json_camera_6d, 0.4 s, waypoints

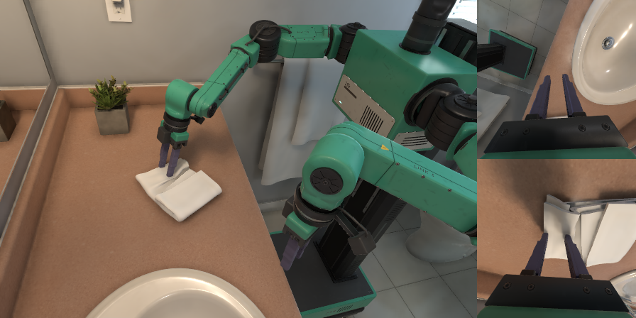R -209 26 840, -30 81 51, 64 56 -52, 34. L 98 179 531, -11 74 66, -71 41 -58, 24. Camera 625, 11 -74 -66
{"right": {"position": [-0.209, 0.026, 0.840], "rotation": [0.705, -0.170, 0.688, 0.642, 0.565, -0.518], "gripper": 0.034}, "left": {"position": [0.098, 0.179, 0.531], "rotation": [0.699, 0.532, -0.478, -0.707, 0.411, -0.576], "gripper": 0.024}}

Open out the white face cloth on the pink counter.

{"right": {"position": [-0.209, 0.032, 0.847], "rotation": [0.704, -0.169, 0.690, 0.643, 0.565, -0.517], "gripper": 0.034}, "left": {"position": [0.099, 0.179, 0.531], "rotation": [0.699, 0.532, -0.478, -0.707, 0.411, -0.576], "gripper": 0.024}}
